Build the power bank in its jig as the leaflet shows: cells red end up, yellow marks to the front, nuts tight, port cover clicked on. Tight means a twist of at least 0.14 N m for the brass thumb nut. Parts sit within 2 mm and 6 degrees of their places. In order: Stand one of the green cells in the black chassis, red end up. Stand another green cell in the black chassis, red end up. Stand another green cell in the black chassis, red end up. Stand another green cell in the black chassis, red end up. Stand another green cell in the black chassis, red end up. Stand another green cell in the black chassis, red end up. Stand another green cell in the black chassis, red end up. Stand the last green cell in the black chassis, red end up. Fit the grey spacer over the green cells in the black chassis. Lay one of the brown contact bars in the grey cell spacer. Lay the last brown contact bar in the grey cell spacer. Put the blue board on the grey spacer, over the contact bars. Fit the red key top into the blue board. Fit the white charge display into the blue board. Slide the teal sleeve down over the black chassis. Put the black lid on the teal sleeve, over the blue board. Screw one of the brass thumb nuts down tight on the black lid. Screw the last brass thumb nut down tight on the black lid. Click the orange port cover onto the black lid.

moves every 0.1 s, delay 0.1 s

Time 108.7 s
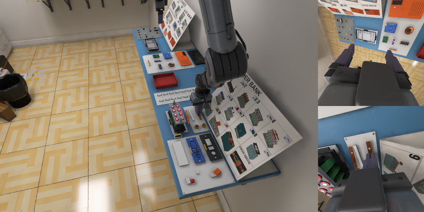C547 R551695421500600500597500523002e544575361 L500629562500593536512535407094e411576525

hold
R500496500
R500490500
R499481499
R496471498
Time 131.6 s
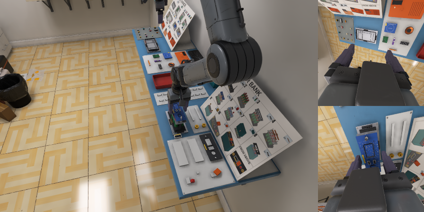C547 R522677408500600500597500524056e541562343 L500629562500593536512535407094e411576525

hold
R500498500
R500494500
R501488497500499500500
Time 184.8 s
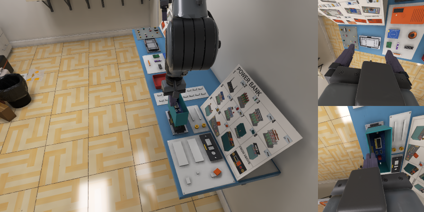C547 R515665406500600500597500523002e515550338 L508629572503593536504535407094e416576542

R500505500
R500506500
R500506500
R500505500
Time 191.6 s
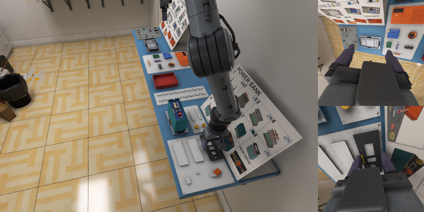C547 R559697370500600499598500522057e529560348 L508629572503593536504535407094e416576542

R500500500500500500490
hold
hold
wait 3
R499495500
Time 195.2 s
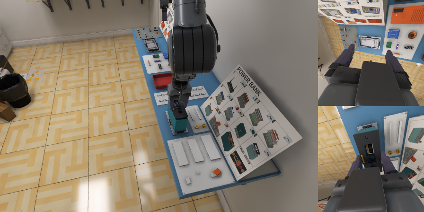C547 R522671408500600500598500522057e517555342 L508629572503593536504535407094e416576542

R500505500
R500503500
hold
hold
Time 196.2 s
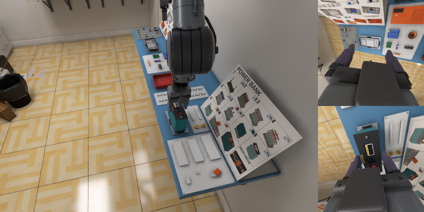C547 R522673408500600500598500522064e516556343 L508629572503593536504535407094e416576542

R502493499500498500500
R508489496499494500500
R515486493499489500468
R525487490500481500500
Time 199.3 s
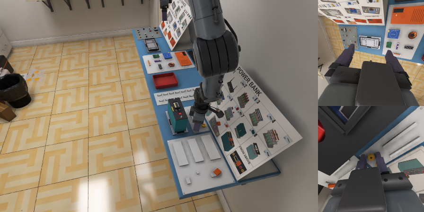C547 R546696398500600500529500596022e534564353 L508629572503593536504535407094e416576542

hold
hold
hold
hold
R500495500500499500500
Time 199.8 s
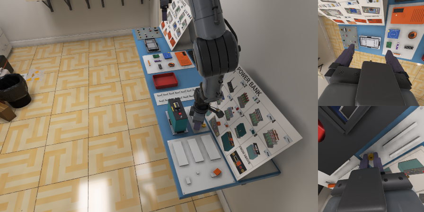C547 R546696398500600500529500596018e534564353 L508629572503593536504535407094e416576542

R499487500500497500500
R498475499500492500500
R497464499500486500500
R493455498500478500500
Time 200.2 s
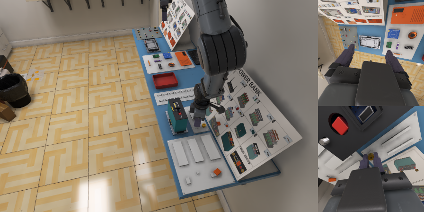C547 R546686398500600500517500599018e537557347 L508629572503593535504535407094e416576542

R488450497500471500500
R478453495500467500500
R470461494500467500500
R464475493500471500500
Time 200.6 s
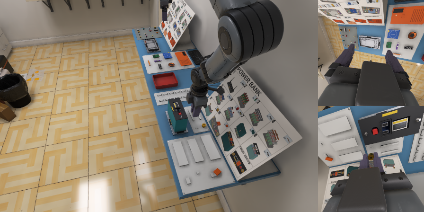C547 R535664396500600500465500594018e544541339 L508629572503593535504535407094e416576542

R465488493500475500500
R474497495500483500500
R485502497500491500500
R494502499500496500500
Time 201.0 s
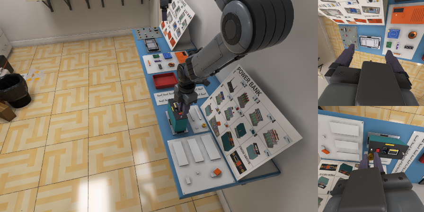C547 R525663394500600500446500584018e542539338 L508629572503593535504535407094e416576542

R498501500
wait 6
R501501500
R501502500
R500504500
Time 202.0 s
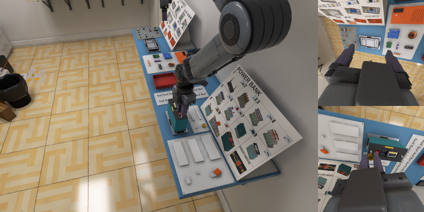C547 R525664394500600500445500584018e542539338 L508629572503593536504535407094e416576542

R500505500
R500505500
R500505500
R500506500
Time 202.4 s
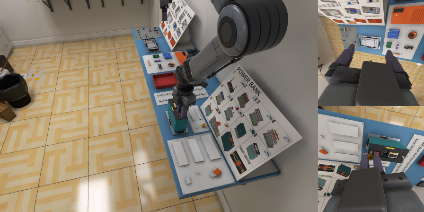C547 R525666394500600500445500584018e541541339 L508629572503593536504535407094e416576542

R500506500
R500505500
R500505500
R500506500
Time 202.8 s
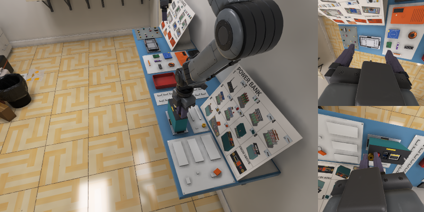C547 R525668394500600500445500584018e540543339 L508629572503593536504535407094e416576542

R500505500
R500505500
hold
R500500500
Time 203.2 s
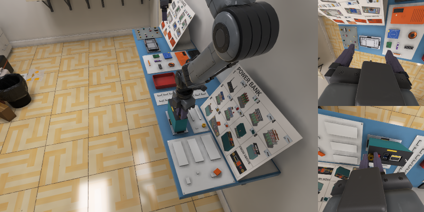C547 R525670394500600500445500584017e540544340 L508629572503593536504535407094e416576542

hold
hold
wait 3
R500500499500521500500
R500501499500542500500
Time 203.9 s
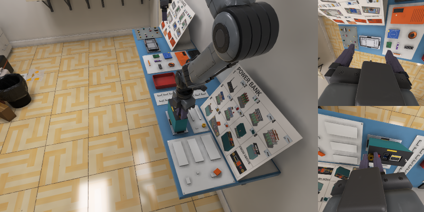C547 R525670394500600500457500590017e539544339 L508629572503593536504535407094e416576542

R500501499500550500500
R500501499500553500500
R500501499500555500500
R499501499500555500500
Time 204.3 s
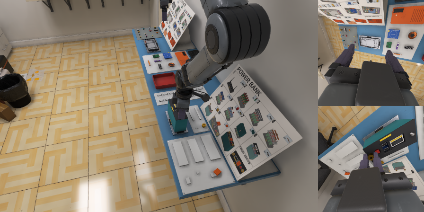C547 R525670394501600500535500594017e535544338 L508629572503593535504535407094e416576542

R499501499500554500500
R499501499500554501500
R499501499500555501500
R499501500500555500500
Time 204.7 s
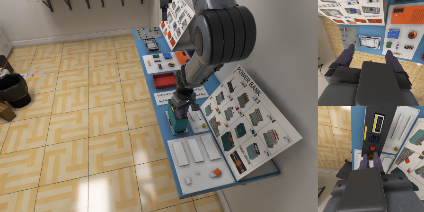C547 R525670394500600500593500537017e528545337 L508629572503593535504535407094e416576542

R499501500500554500500
R499501500501555500500e472503499
R499501500501555500500
R500501500500555500500
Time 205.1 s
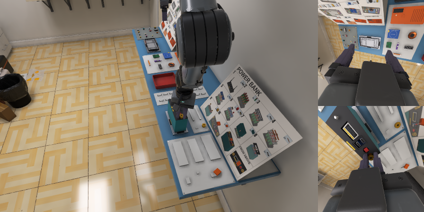C547 R525670394500600500585500447017e517546336 L508629572503593535504535407094e416576542

R500501500500554500500
R500501500500554500500
R500501500500554500500
R500501500501555500500
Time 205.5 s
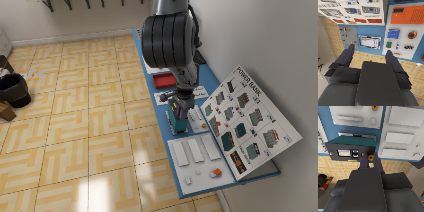C547 R525670394500600500519500402017e500548339 L508629572503593535504535407094e416576542

R500501500501555500500
R500501500500554500500
R500501500500554500500
R500501500500555500500e456511534
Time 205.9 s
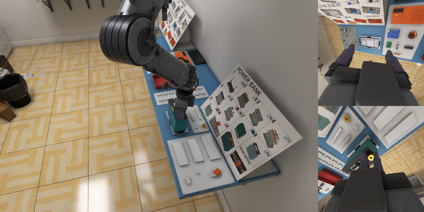C547 R525670394500600500439500421017e479552349 L508629572503593536504535407094e416576542

R500501500500555500500
R501501500500554500500
R501501500500554500500e466511549
R501501499500554500500
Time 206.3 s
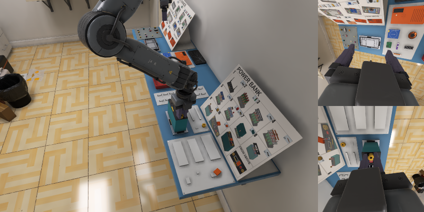C547 R525670394500600500402500481017e462557368 L507629572503593536504535407094e416576542

R501501499500552500500e477511552
R500501499500547499500
R500501499500529500500
hold
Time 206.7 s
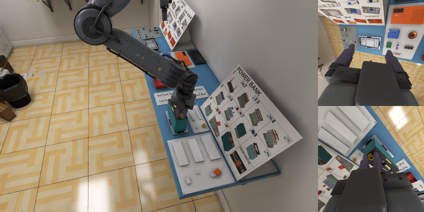C547 R525670394500600500410500545017e454561388 L508629572503593536504535407094e416576542

hold
hold
R500500499500500500500
hold
hold
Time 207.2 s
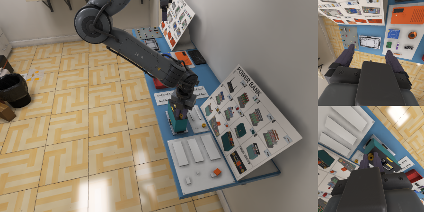C547 R525670394500600500411500546017e454561389 L508629572503593536504535407094e416576542

hold
R500500500500499500515
R500500500500499500511
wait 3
R500500500
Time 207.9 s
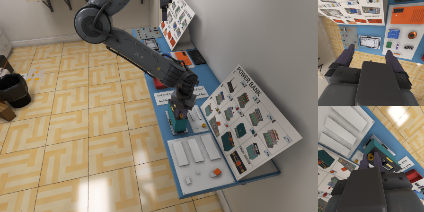C547 R525670394500600500411500546028e454561388 L508629572503593536504535407094e416576542

R501500500500494500500
R501501500500482500500
R500501499500468500500e511494465
R500501499500456500500
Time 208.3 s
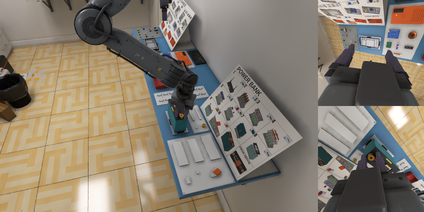C547 R525671394500600500404500528028e457560380 L508629572503593536504535407094e416576542

R500500500500448500500e525489447
R500500501500446500500
R500500500500446500500
R500500500500446500500e539489456
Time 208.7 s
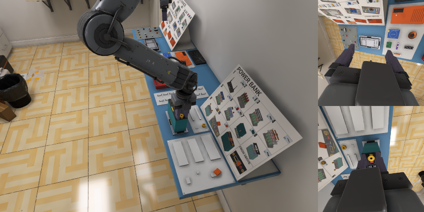C547 R525671394500600499413500451028e469555358 L508629572503593535504535407094e416576542

R500499500501446500500
R500499500500447500500
R499500501500446500500e547491472
R500500501500446500500
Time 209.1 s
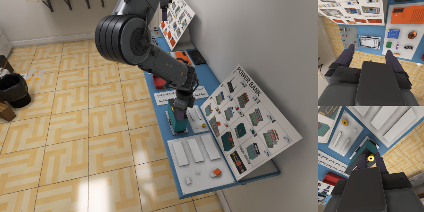C547 R525670394501600500477500403028e489550343 L508629572503593536504535407094e416576542

R501500499500446500500
R500500500500447501500
R500500500500446500500
R500500501500446500500
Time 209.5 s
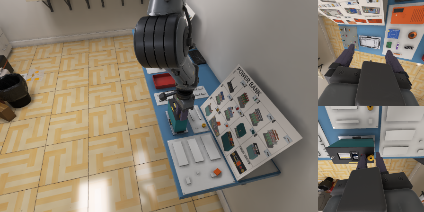C547 R525671394500600500556500417028e508547337 L508629572503593536504535407094e416576542

R500500500500446500500
R500500500500446500500
R500499500500446500500
R500500500500446500500
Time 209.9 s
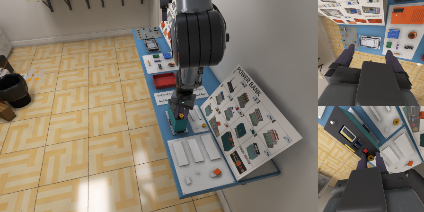C547 R525670394500600500599500486028e522546336 L508629572503593536504535407094e416576542

R500500500500446500500
R500500500500446500500
R500500500500446500500
R500500500500446500500
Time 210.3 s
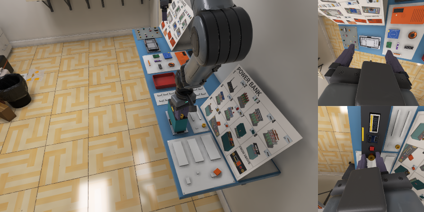C547 R525670394500600500577500564028e531545337 L508629572503593536504535407094e416576542

R500500500500446500500
R500500501500446500500
R500500500500449500500
R500499500500458500500
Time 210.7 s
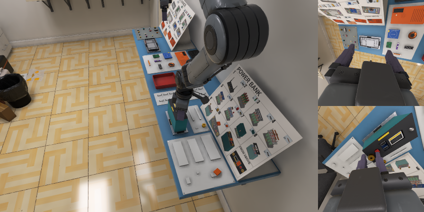C547 R525670394500600500496500600028e537544339 L508629572503593536504535407094e416576542

R500499500500470500500
R500500500500485500500
hold
hold
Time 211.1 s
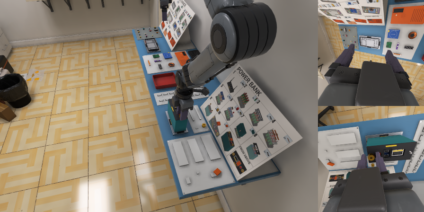C547 R525670394500600500469500595028e539544339 L508629572503593536504535407094e416576542

R500500500500500500482
hold
hold
hold
hold
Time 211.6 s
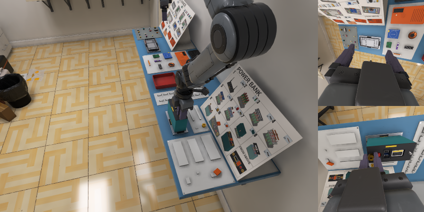C547 R525670394500600500468500595018e539544339 L508629572503593536504535407094e416576542

hold
R500500500500506499500
R500500500500518500500
R500500500500532500500
R500500500500544500500
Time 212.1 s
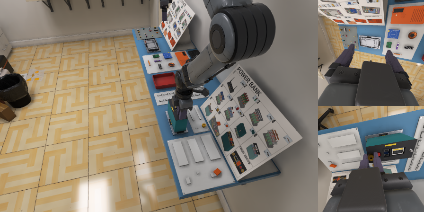C547 R525670394500600500495500600017e537544339 L508629572503593536504535407094e416576542

R500500500500551500500
R500500500500554500500
R500500499500555500500
R500500499500554500500
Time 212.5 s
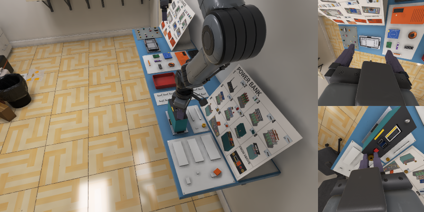C547 R525670394500600500561500579017e532545338 L508629572503593536504535407094e416576542

R500500499500554500500
R500500499500554500500
R500500499500555500500e476502498
R500500499500554500500
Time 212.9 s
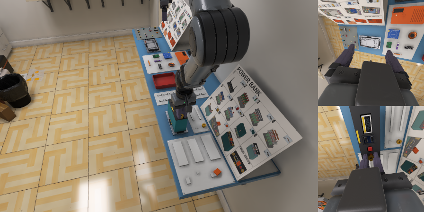C547 R525670394500600500600500498017e523546336 L508629572503593535504535407094e416576542

R500500499500554500500
R500500500501554500500
R500500500501555500500
R500500500500554500500
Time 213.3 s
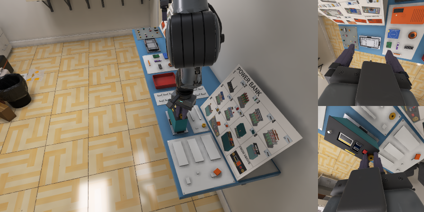C547 R525670394500600500566500425017e510547337 L508629572503593535504535407094e416576542

R500500500500554500500
R500500500500554500500
R500501500500554500500
R500501500501554500500
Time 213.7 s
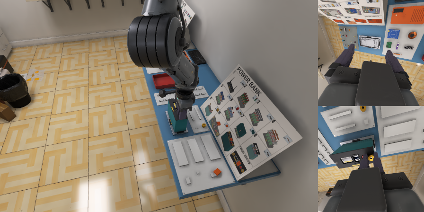C547 R525670394500600500489500401017e491550342 L508629572503593535504535407094e416576542

R500501500501554500500
R500501500500554500500e457510532
R500501500500555500500
R500501500500555500500e461511541
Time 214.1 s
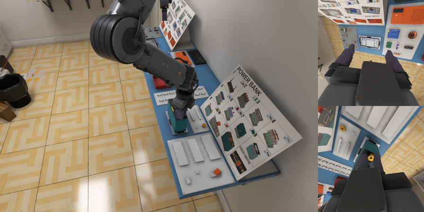C547 R525670394500600500419500442017e471554357 L508629572503593536504535407094e416576542

R500501500500554500500
R500501500500554500500
R500501500500551500500e476510550
R500501500500542500500
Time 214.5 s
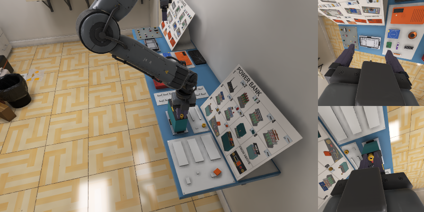C547 R525670394500600500401500511017e457559378 L508629572503593536504535407094e416576542

R500501500500529500500
R500501500500515500500
hold
hold
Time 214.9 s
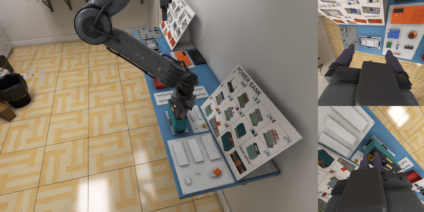C547 R525670394500600500411500546017e454560387 L508629572503593536504535407094e416576542

R500500500500500500500
hold
hold
hold
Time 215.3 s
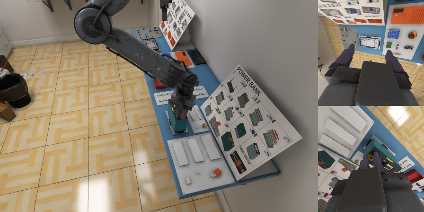C547 R525670394500600500412500547017e454560387 L508629572503593536504535407094e416576542

R500500500500500500500
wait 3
R500500500500500500514
R500500500500500500510
hold
hold
R500500500500498500500
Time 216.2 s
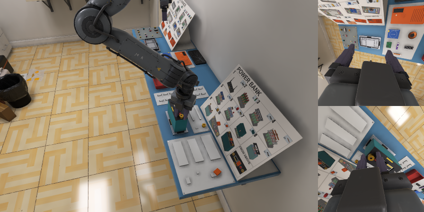C547 R525670394500600500412500547031e454561387 L508629572503593536504535407094e416576542

R500500500500486500500
R501500500500472500500
R501500499500459500500e516492456
R501500500500450500500
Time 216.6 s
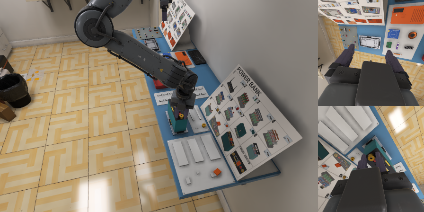C547 R525671394500600500400500499027e458559375 L508629572503593536504535407094e416576542

R500500500500447500500e530489448
R500500501501447500500
R500500500500446500500
R499500500500446500500e543489460
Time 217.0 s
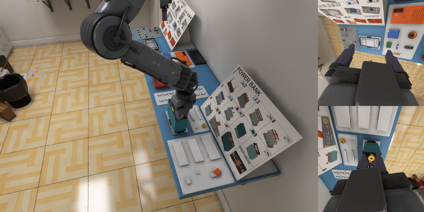C547 R525671394501600500433500425027e473554354 L508629572503593535504535407094e416576542

R499500500500446500500
R501500500500446500500
R500500501500446500500
R500500501500447500500
